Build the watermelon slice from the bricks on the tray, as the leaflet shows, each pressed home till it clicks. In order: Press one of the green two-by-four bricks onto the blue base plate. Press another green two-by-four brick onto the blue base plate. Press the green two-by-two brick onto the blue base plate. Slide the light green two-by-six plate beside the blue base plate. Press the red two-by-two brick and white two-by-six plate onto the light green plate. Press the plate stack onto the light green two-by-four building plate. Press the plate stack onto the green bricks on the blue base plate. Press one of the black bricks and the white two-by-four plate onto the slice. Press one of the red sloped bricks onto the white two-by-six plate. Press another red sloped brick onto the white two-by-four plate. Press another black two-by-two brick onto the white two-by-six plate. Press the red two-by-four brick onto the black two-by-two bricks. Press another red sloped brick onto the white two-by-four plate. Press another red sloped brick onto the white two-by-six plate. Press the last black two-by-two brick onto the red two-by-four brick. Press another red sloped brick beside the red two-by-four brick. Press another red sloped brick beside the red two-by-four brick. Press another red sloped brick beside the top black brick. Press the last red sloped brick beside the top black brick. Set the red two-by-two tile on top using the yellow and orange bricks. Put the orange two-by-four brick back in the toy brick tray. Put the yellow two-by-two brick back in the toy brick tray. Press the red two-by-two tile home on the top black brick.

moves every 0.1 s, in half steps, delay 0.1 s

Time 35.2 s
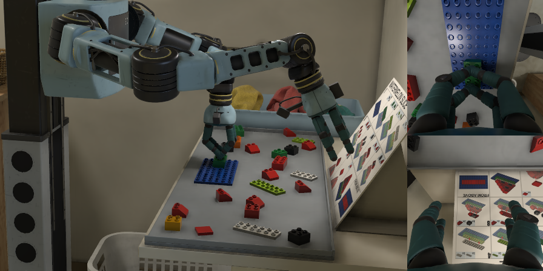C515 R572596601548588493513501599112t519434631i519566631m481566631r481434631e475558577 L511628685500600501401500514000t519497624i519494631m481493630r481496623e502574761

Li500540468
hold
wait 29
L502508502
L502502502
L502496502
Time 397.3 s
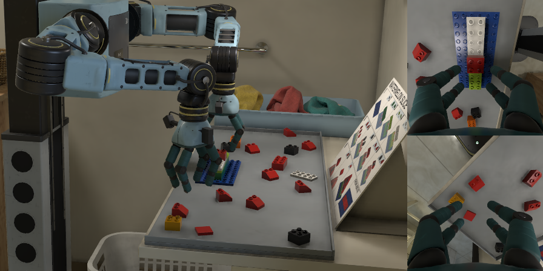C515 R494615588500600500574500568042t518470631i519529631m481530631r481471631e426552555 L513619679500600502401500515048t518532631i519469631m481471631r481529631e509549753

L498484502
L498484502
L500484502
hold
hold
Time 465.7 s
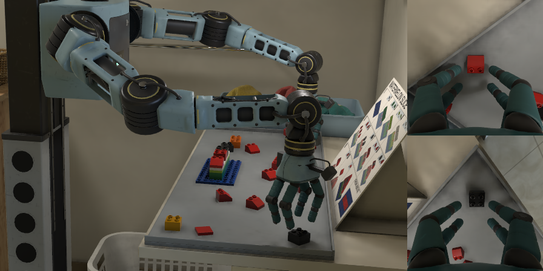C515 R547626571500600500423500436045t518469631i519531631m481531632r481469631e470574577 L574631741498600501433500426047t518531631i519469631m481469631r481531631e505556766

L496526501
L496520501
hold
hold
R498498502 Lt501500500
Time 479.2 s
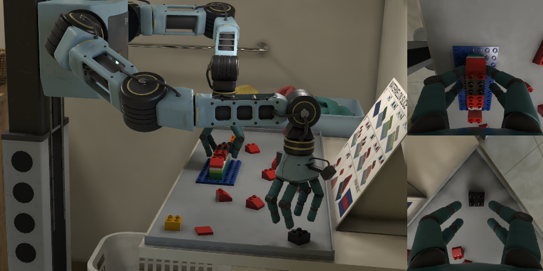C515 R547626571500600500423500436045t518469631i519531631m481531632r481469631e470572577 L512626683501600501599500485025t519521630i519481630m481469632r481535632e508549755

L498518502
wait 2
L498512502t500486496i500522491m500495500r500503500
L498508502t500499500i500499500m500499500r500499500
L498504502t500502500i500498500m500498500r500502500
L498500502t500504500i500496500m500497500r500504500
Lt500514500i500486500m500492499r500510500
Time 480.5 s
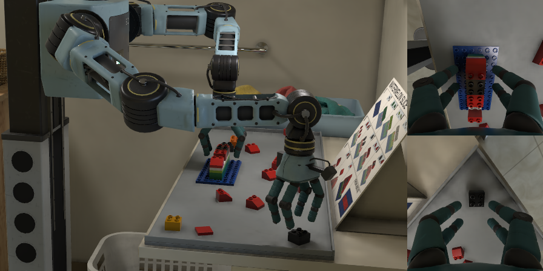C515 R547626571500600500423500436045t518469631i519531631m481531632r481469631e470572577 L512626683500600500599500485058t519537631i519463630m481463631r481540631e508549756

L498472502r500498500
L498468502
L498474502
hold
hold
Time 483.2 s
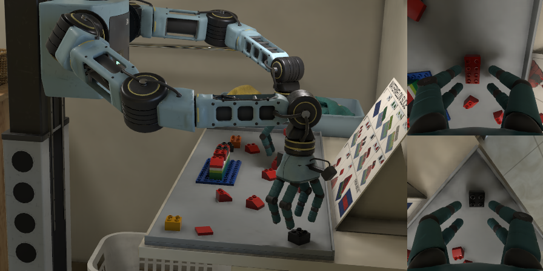C515 R547626571500600500423500436045t518469631i519531631m481531632r481469631e470572576 L552627688500600498596500472045t519531631i519469631m481469631r481531631e509553749

R492526501
R492534501
R494534501
R496526503500502498500
R496516503
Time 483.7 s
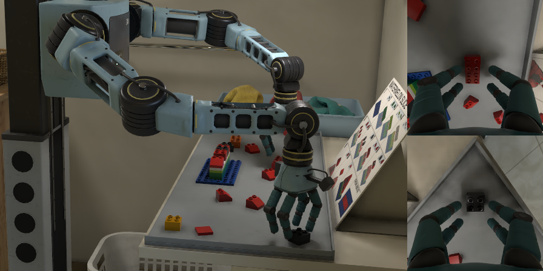C515 R546632571500600500423500436045t518469631i519531631m481531632r481469631e469574577 L552627688500600498596500472045t519531631i519469631m481469631r481531631e509553749

hold
hold
hold
Rt500505500i500495500m500494500r500505500
hold
R498498502t500506500i500495500r500505500
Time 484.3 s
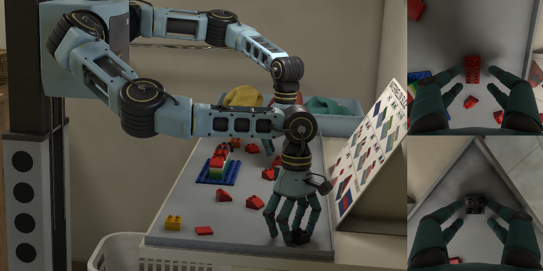C515 R546634571501600500423501436042t518471631i519529631m481530632r481471631e469575577 L552627688500600498596500472045t519531631i519469631m481469631r481531631e509553749

Rt500506500i500495500m500494500r500506500
Rt500506500i500495500m500494500r500506500
Rt500506500i500495500m500494500r500506500
Rt500506500i500495500m500494500r500506500
Rt500501500i500499500m500494500r500506500
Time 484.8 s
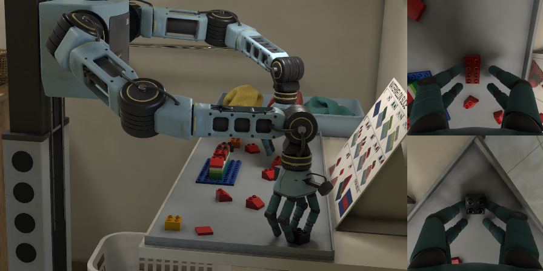C515 R546634571501600500423501436029t518479632i519524632m481521632r481479631e469575577 L552627688500600498596500472045t519531631i519469631m481469631r481531631e509553749

Rm500494499r500506499
Rm500494500r500506500
Ri500499499m500494500r500505500
Rm500495500r500505500
Rm500494500r500505500
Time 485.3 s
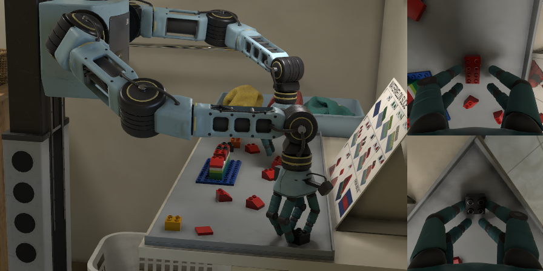C515 R546634571501600500423501436030t518478632i519524632m481513631r481486631e469575577 L552627688500600498596500472045t519531631i519469631m481469631r481531631e509553749

Rm500494500r500505500
Rm500494500r500505500
Rm500495500r500505500
Rt500503499m500498499r500501499
Rt500511496i500487496m500488493r500511494
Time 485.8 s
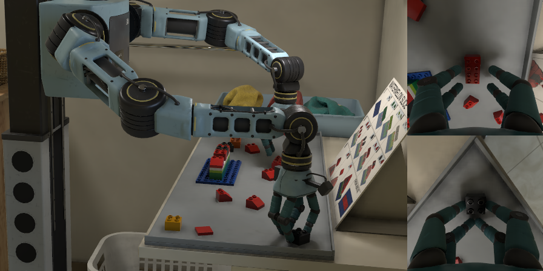C515 R546634571501600500423501436030t518478632i519524631m481506632r481492631e469575577 L552627688500600498596500472045t519531631i519469631m481469631r481531631e509553749

Rt500520492i500472489m500475484r500524485
Rt500528486i500459477m500465472r500535473
Rt500527486i500457475m500464471r500536472
R498496502m500465471r500536472
R498492502
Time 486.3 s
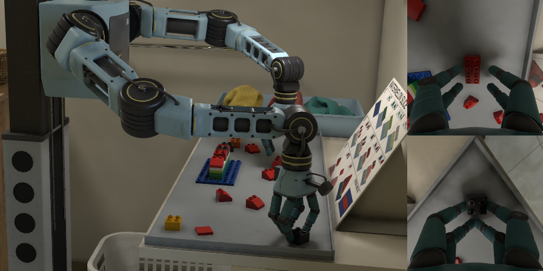C515 R546634571501600500423501436025t518483630i519523631m481504630r481494630e469575577 L552627688500600498596500472045t519531631i519469631m481469631r481531631e509553749

R498486502r500535472
R496480503t501526487i500457474
R496474503
R498470502
R498466500
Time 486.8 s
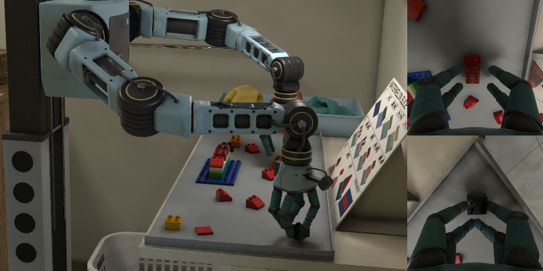C515 R546631571501600500423501436025t519483630i519523631m481504630r481494630e469574576 L552627688500600498596500472045t519531631i519469631m481469631r481531631e509553749

R498464500
R498468502
hold
R496490503
hold
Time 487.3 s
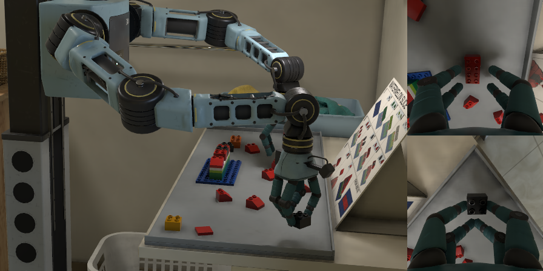C515 R546625571501600500423501436025t519483630i519523631m481504630r481494630e469573575 L552627688500600498596500472045t519531631i519469631m481469631r481531631e509553749

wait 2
Rt499524490m500498497r500501498
Rm500510501r500489502
Rr500489502
Rt500525489m500512502r500488502
Rm500513502r500488502
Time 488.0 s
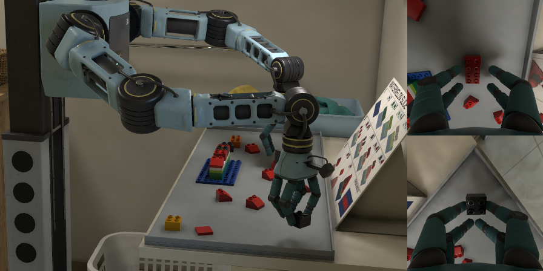C515 R546625571501600500423501436025t518481631i519522631m481509630r481488631e469573575 L552627688500600498596500472045t519531631i519469631m481469631r481531631e509553749

Ri500459475m500513502r500488501
Rm500513501r500488500
Rm500512500r500488500
hold
hold
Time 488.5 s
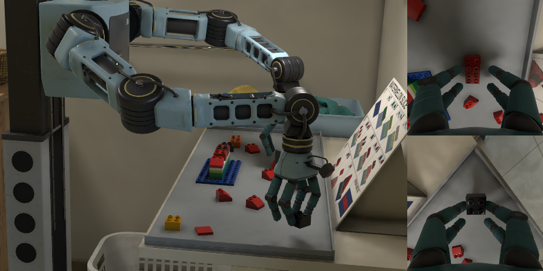C515 R546625571501600500423501436025t518481631i519522631m481527632r481472632e469573575 L552627688500600498596500472045t519531631i519469631m481469631r481531631e509553749

hold
hold
R495492509500492500500
R494484515500482500500
R489476524498470500500
R484468532498460500500
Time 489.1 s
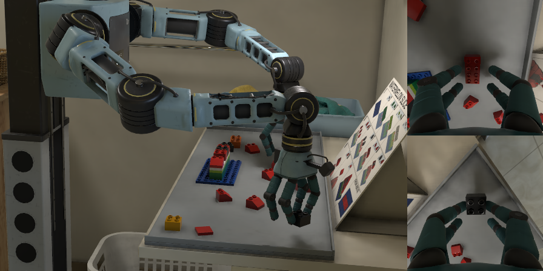C515 R546624572501600500425501434025t518481631i519522631m481532632r481467632e468572575 L552627688500600498596500472045t519531631i519469631m481469631r481531631e509553749

R479468541500454500500
R478470547500452500500
R473476558500452500500
R470482566500450500500
R467488573500450502500
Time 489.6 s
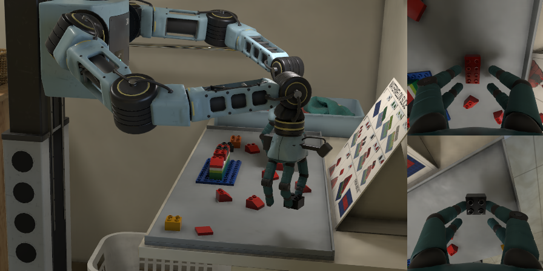C515 R542618580501600499450500414025t518481631i519522631m481532632r481467632e465572572 L552627688500600498596500472045t519531631i519469631m481469631r481531631e509553749

R468490577500450502500
R468490579502450502500
R468490581502450502500
R466490581502452500500e502502502
R466490581500452500500
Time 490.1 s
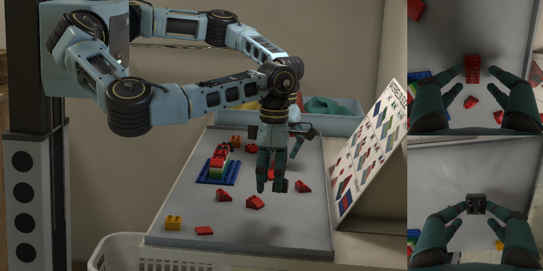C515 R535616595501600500484500401025t518481631i519522631m481532632r481467632e463574571 L552627688500600498596500472045t519531631i519469631m481469631r481531631e509553749

R464490579500452500500
R466490579500450502500
R466492577500450502500
R466490577502450502500
R466492577502450500500
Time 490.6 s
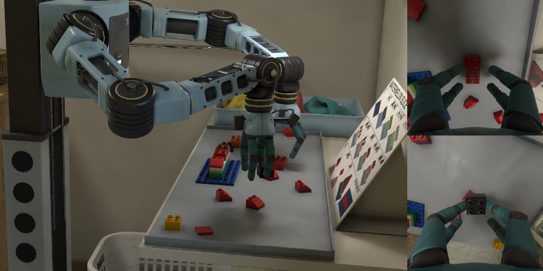C515 R528615612501600500519499402025t518481631i519522630m481532632r481467632e464574572 L552627688500600498596500472045t519531631i519469631m481469631r481531631e509553749

R466494577502450500500
R466496575500452500500
R468498575500452500500
R468498575500452500500e525498521
R470498575500450500500e529486518
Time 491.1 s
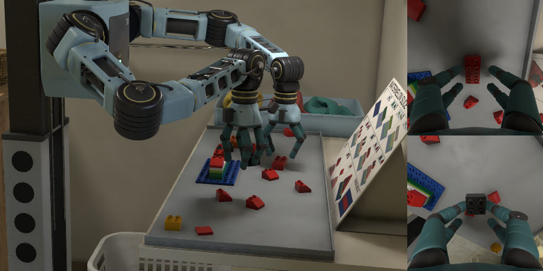C515 R522614627502600500552499415025t518481631i519522630m481532632r481467632e467576576 L552627688500600498596500472045t519531631i519469631m481469631r481531631e509553749

R468500575500450500500
R468500575500450502500
R468498575500452502500
R468498575502452500500e530498532
R467498573502452500500e534484530 Le501494496
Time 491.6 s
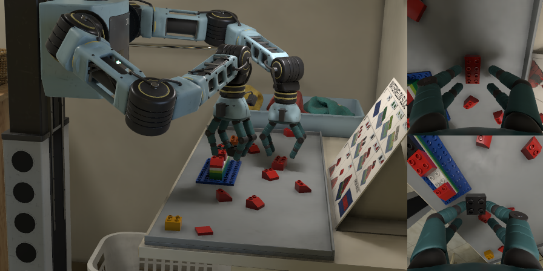C515 R515614643501600500579499439025t518481631i519522630m481532632r481467632e473575581 L552627688500600498596500472045t519531631i519469631m481469631r481531631e509553749

R469500571502450500500
R472506564500450500500
R475512558500452500500e523496533
R481518543500460500500
R488520528500468500500
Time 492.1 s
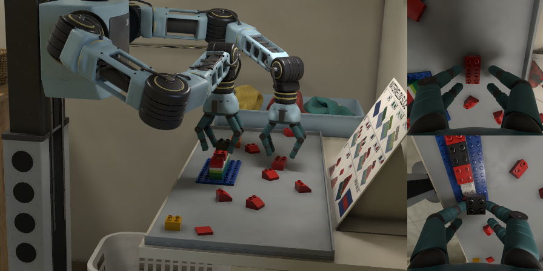C515 R509615657501600501596499471025t518481631i519522630m481532632r481467632e479574588 L552627688500600498596500472045t519531631i519469631m481469631r481531631e509552749

R492514515
R495506507502490500500
R496502503
hold
hold
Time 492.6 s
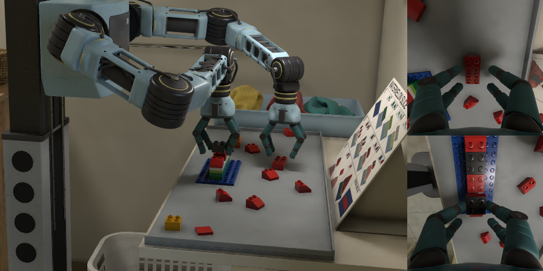C515 R508617660501600501599499485025t518481631i519522630m481532632r481467632e480574590 L552627688500600498596500472045t519531631i519469631m481469631r481531631e509552749

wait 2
R498500500498500500500
R498502498494502501500
R500504498492502501500
R500504498490502501500
R500504498490500501500
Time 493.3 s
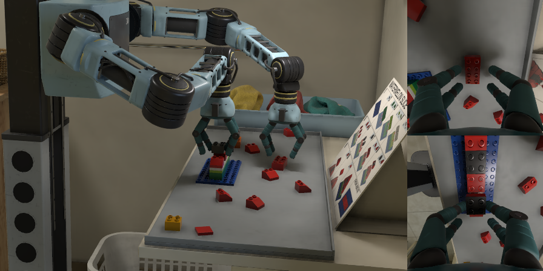C515 R508618660501600499599499484025t518481631i519522630m481532632r481467632e480574591 L552627688500600498596500472045t519531631i519469631m481469631r481531631e509552749

R498502500490500501500
R498502500
hold
hold
hold
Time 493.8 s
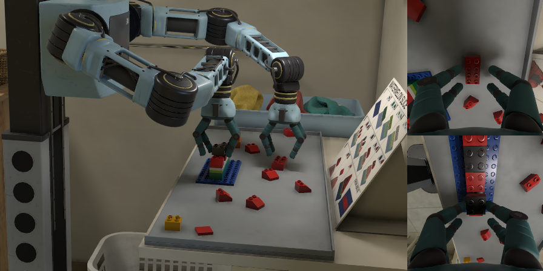C515 R508619660499600493599499484025t518481631i519522630m481532632r481467632e482574593 L552627688500600498596500472045t519531631i519469631m481469631r481531631e509552749

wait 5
R498500500
R498502500
hold
R498504502
hold
R499500504
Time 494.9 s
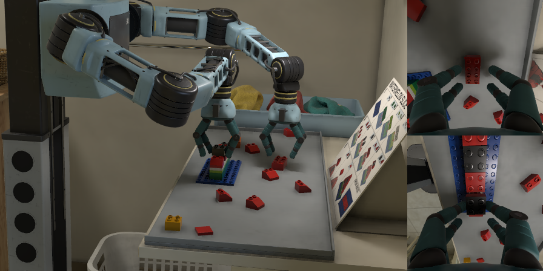C515 R508619660500600493599499484025t518481631i519522630m481532632r481467632e482574593 L552627688500600498596500472045t519531631i519469631m481469631r481531631e509552749

hold
R499498504502500500500
R498500502
R498502500
R498504500504500499500
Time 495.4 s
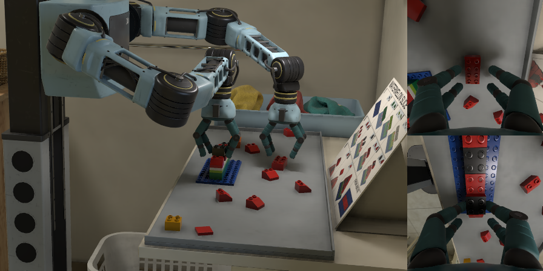C515 R508619661500600494599499484025t518481631i519522630m481532632r481467632e482574593 L552627688500600498596500472045t519531631i519469631m481469631r481531631e509552749

R498506500
R498504500504500499500
hold
hold
hold
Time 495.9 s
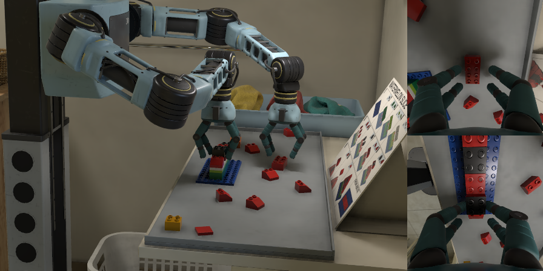C515 R508620660500600496599500484025t518481631i519522630m481532632r481467632e481575592 L552627688500600498596500472045t519531631i519469631m481469631r481531631e509552749

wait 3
R496504501502500500500
R496506501504500499500
R498508500506500499500
R498508500506500499500
R498508500506500499500
R498508500506500499500
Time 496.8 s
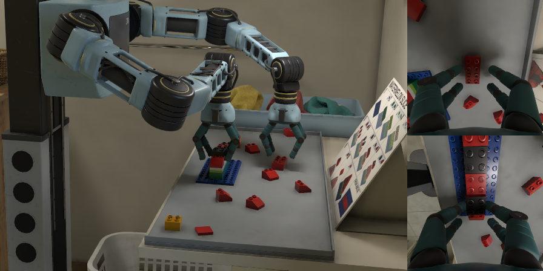C515 R508621660500600499599500484025t518481631i519522630m481532632r481467632e480576591 L552627688500600498596500472045t519531631i519469631m481469631r481531631e509552749

R498508498
R498506498504500497500
hold
hold
R498500500
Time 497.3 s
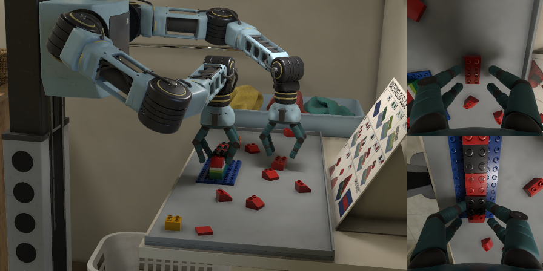C515 R508623660501600502599499484025t518481631i519522630m481532632r481467632e479576589 L552627688500600498596500472045t519531631i519469631m481469631r481531631e509552749

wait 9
R500500500
R500502500
hold
R498502500
R498502500500498500500
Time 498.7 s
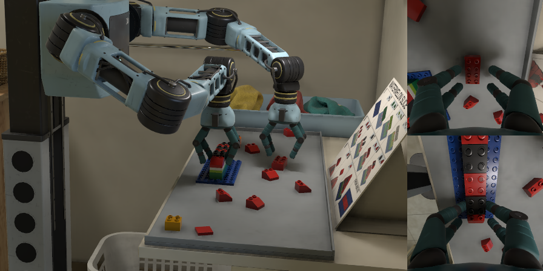C515 R508624660501600502599499484025t518481631i519522630m481532632r481467632e478577589 L552627688500600498596500472045t519531631i519469631m481469631r481531631e509552749

R498504500
R498504500
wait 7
R498504500
R498508500
R498510500
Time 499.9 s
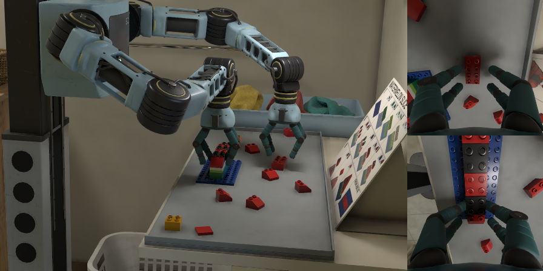C515 R508624660501600503599499485025t518481631i519522630m481532632r481467632e478577589 L552627688500600498596500472045t519531631i519469631m481469631r481531631e509552749

R498512500
R498512500
R498512502
R498512500
R496514501
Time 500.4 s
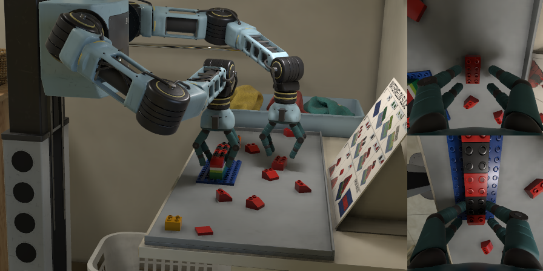C515 R508625660501600503599499485024t518481631i519522630m481532632r481467632e478577589 L552627688500600498596500472045t519531631i519469631m481469631r481531631e509552749

R496516501
R496518501
hold
hold
hold
hold
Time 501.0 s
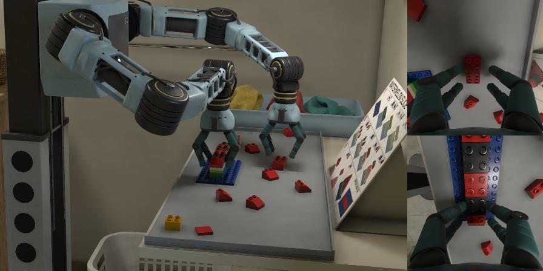C515 R508625660502600504599499485024t518482630i519522630m481532632r481467632e478577589 L552627688500600498596500472045t519531631i519469631m481469631r481531631e509552748

hold
R498512500t500513496i500477491m500505500r500496500
R498506500t500501500i500500501m500499500r500499500
R498502500t500498500i500502500m500502500r500498500
R498500500t500496500i500504500m500503500r500497500
R498496500t500485500i500510500m500509500r500491500
Rt500482500i500512500m500506499r500495499
R498494500t500487500i500509500m500500499r500500499
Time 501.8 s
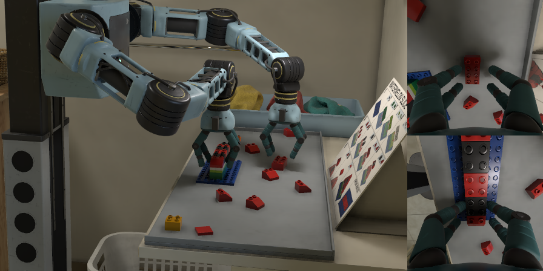C515 R508626660501600503599500485035t518476631i519527631m481536632r481463632e478577589 L552627688500600498596500472045t519531631i519469631m481469631r481531631e509552749

R498494500t500495500r500504499
R500486500i500501500
R498474500r500503500
R498460500
R498452500
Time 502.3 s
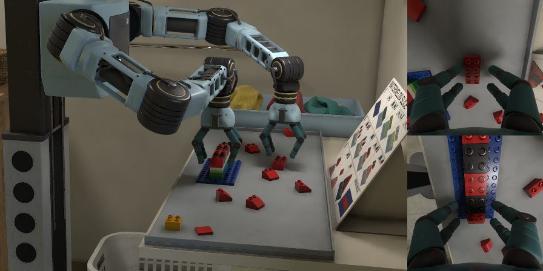C515 R508623660501600502599499485056t518464631i519536631m481536631r481463631e478577589 L552627688500600498596500472045t519531631i519469631m481469631r481531631e509552749

R498462500
hold
hold
hold
hold
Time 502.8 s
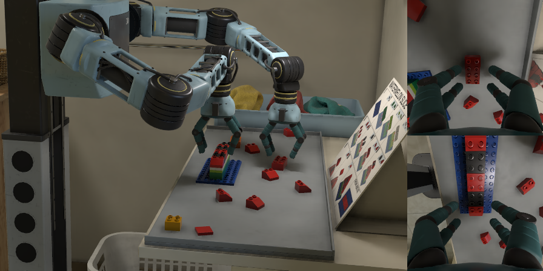C515 R508617660501600502599499485055t518464631i519535631m481536631r481464631e479574589 L552627688500600498596500472045t519531631i519469631m481469631r481531631e509552749

R501498490500492500500t501505500i500496500m500495500r500505499
R505496477500484500500t501507499i500489499m500489499r500511498
R510494456500470500500t500504500i500496500m500496500r500504500
R514494442500460500500t500509499i500486498m500487498r500513498
R521498431498454500500t500500501i500502501m500502501r500498501
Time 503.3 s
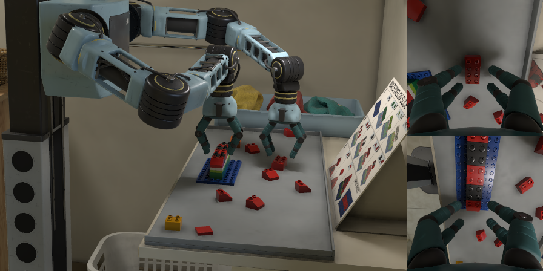C515 R509616656501600503600499496044t519469630i519529630m481529631r481471630e478574587 L552627688500600498596500472045t519531631i519469631m481469631r481531631e509552749

R527502426498452500500
R534506425498450500500m500506501
R540508424498450500500t500498500
R544510422498450500500
R546510421498452498500
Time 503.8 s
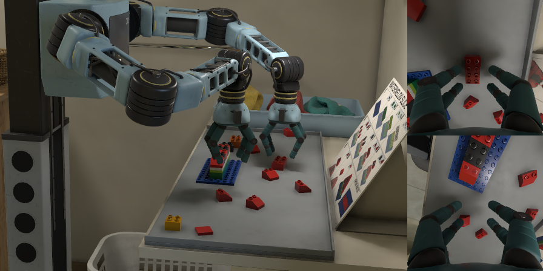C515 R516617640499600502595500531045t519469631i519530631m481531631r481470631e473570578 L552627688500600498596500472045t519531631i519469631m481469631r481531631e509552749

R546510423498450498500
R546510423498450498500
R545512426498450498500
R545514426498450498500
R545518426498450498500
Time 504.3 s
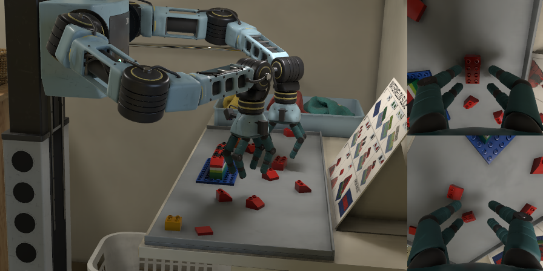C515 R527620624499600501578500563045t519469631i519531631m481531631r481469631e469567574 L552627688500600498596500472045t519531631i519469631m481469631r481531631e509552749

R543522426498452498500e499490496
R534526437498458500500
R524526452498468498500
R512518472500480498500
hold
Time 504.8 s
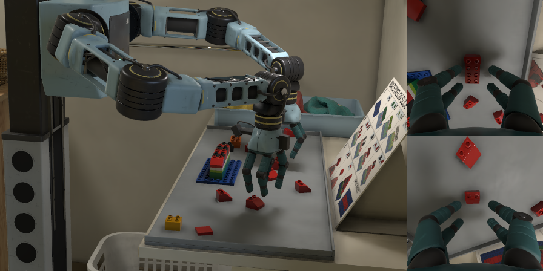C515 R535625610499600500556500583045t519469631i519531631m481531631r481469631e468566573 L552627688500600498596500472045t519531631i519469631m481469631r481531631e509552749

hold
R498500500
R498500502498500500500
hold
hold
hold
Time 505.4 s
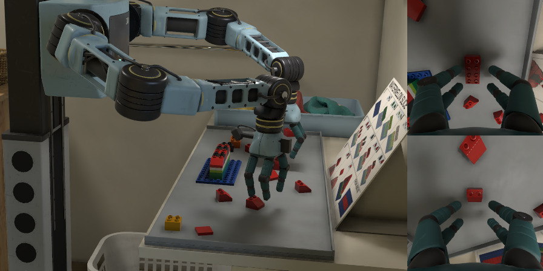C515 R535626609499600500554500584045t519469631i519531631m481531631r481469631e468566573 L552627688500600498596500472045t519531631i519469631m481469631r481531631e509552749

L497504504
L495508505
L493518507
L493526507500502500500
L493534507
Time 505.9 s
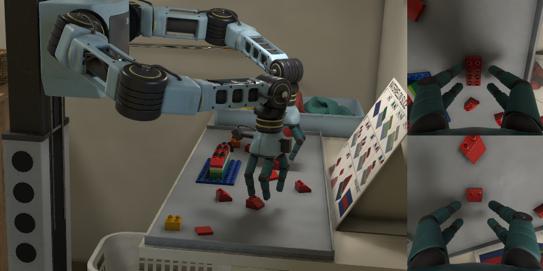C515 R535626609499600500554501584045t519469631i519531631m481531631r481469631e468566573 L551629689500600498596500472045t519531631i519469631m481469631r481531631e509552749

L495534507
L495528505
L496522503
hold
hold
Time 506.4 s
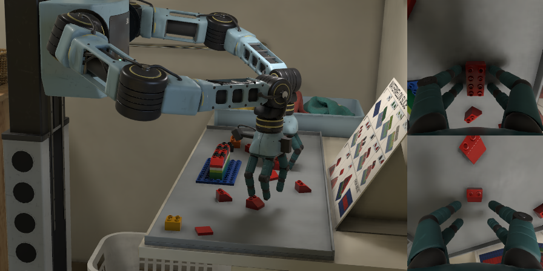C515 R535626609499600500554501584045t519469631i519531631m481531631r481469631e468566573 L551635689500600499596500471045t519531631i519469631m481469631r481531631e509555749

hold
Lt500496500i500505500m500505500r500496500
hold
Lt500495500
L498502502t500496500i500505500m500505500r500496500
Lt500496500i500505500m500505500r500496500
